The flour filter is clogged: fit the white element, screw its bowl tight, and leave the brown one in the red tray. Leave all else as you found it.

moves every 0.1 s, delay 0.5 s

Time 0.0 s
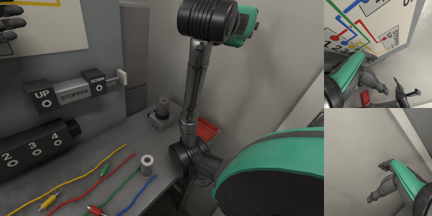C536 R540507359496511599600501504096t515488623i521606624m504606625r487607622l472604602e527587314 L450506305586485549548493413096t515512623i521394624m504394625r487393622l472396602e387533186 E459530

hold
R500498500e497499498 L500498500
R501494499e489496493 L501494499e501500501
R501488499e484491488 L501488498e502498501
R501483498e484486485 L501483498e503492500
R501479498e486481484 L501478499e504485500
R500476499e487478485 L501475499e504482500
R500473500e486474487 L500472500e504481500
R500474500501500500500e489474488 L499474500e504481500
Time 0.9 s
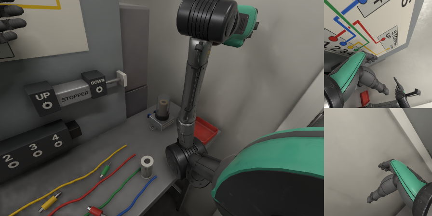C536 R540507359496511599600501504096t515488623i521606624m504606625r487607622l472604602e525588313 L450506305586485549548493413096t515512623i521394624m504394625r487393622l472396602e386535186 E459530

R500477500e493477489 L500478500e504482500
R500479500e495479490 L500479500e503482500
R500481500e495479490 L500480500e503483499
R500482500e496480490 L500481500e503483499
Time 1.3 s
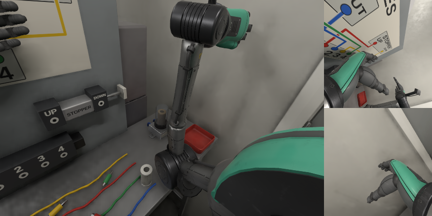C534 R537507362496511599600501504096t515488623i521606624m504606625r487607622l472604602e513587310 L447506308586485549548493413096t515512623i521394624m504394625r487393622l472396602e385538190 E459530

R499482501e497480491 L500482500e503484500
R499481501e497479492 L499481500e503484500
R500481500e497479492 L499482501e503484500
R500480500e496478492 L499480501e503483500
